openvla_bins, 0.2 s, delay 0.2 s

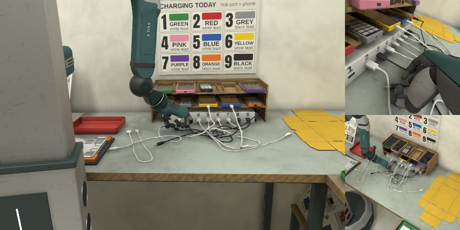R 20 50 1050, 3 76 65, 100 -2 -2, 9, tips 18 30 107, 18 64 108, 7 43 74. Base. Camera 1178, -3 -96 -29

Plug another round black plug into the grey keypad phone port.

128 128 128 128 128 127 23 128 128 128 128 128 128 128 128 128 128 128 128
